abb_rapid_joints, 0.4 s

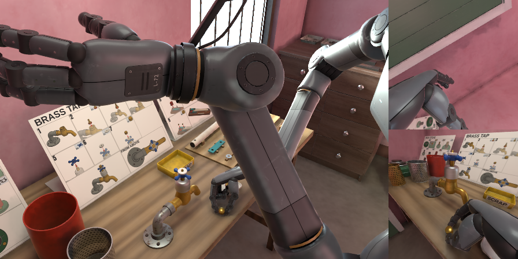R joints 18 57 -77 103 -20 -30 129, 438 -107 15, 1 51 -86, 98 -16 -8, 5, tips 17 30 123, 25 59 125, 6 44 68, -13 42 60. L joints 26 13 -8 123 -33 -60 128, 620 245 625, 93 -33 17, -33 -94 -2, 96, tips 17 13 122, 29 -106 123, 6 -107 125, -18 -107 121. Torso joints 784. Base. Camera 408 544 721, 14 -82 -55, -98 -18 0
T_ROB_R: MoveAbsJ [18.2,56.9,-76.8,103.0,-19.9,-29.8,129.0], vmax, fine, tool0;
T_ROB_R: g_MoveTo 4.6;
T_ROB_R: Set_thumb [17.2,30.5,123.3];
T_ROB_R: Set_index [24.6,59.5,125.1];
T_ROB_R: Set_middle [5.6,43.7,67.7];
T_ROB_R: Set_ring [-13.4,41.7,59.9];
T_ROB_L: MoveAbsJ [25.7,13.3,-7.9,122.9,-33.2,-60.0,127.9], vmax, fine, tool0;
T_ROB_L: g_MoveTo 96.0;
T_ROB_L: Set_thumb [16.9,12.6,122.0];
T_ROB_L: Set_index [29.1,-106.0,123.5];
T_ROB_L: Set_middle [5.6,-106.9,124.6];
T_ROB_L: Set_ring [-18.0,-107.0,121.0];
Set_torso [783.6];
Set_base [0.0,0.0,0.0];

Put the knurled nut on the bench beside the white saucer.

T_ROB_R: MoveAbsJ [18.1,56.9,-76.7,103.1,-20.1,-30.0,129.0], vmax, fine, tool0;
T_ROB_R: g_MoveTo 0.0;
T_ROB_R: Set_thumb [17.1,35.3,122.3];
T_ROB_R: Set_index [24.6,54.9,123.8];
T_ROB_R: Set_middle [5.6,43.7,67.8];
T_ROB_R: Set_ring [-13.5,41.7,60.4];
